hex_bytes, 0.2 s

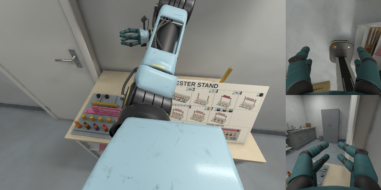R -103 246 620, -99 3 -13, -13 -1 99, 21, tips 18 -19 131, 19 18 131, -19 19 131, -19 -18 131. L -347 539 -190, 0 100 0, 12 0 99, 112, tips 19 66 131, 19 -66 131, -19 -66 131, -19 66 131. Base. Head -83 48. Camera 601, 0 75 66, 100 0 0

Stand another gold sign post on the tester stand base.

8678008988B678F67BD00800800800800800800800800800800800800800800800800800800000800800800800800800800800800800800800800800800800800
